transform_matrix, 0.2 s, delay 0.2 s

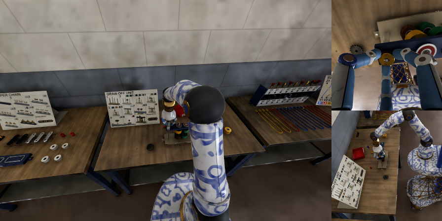R 500 88 1037, -1 0 -100, -60 -80 1, 25, tips 0 -20 146, 16 11 146, -19 9 147. Base. Camera 23 145 1621, 73 -6 -68, -8 -100 0
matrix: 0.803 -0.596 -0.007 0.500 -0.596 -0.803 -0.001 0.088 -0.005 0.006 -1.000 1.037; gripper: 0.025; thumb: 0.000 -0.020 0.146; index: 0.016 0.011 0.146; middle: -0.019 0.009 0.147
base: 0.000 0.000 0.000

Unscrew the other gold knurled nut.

matrix: 0.977 0.215 -0.002 0.500 0.215 -0.977 0.003 0.089 -0.001 -0.004 -1.000 1.037; gripper: 0.009; thumb: 0.000 -0.009 0.141; index: 0.002 0.000 0.138; middle: 0.000 0.002 0.138
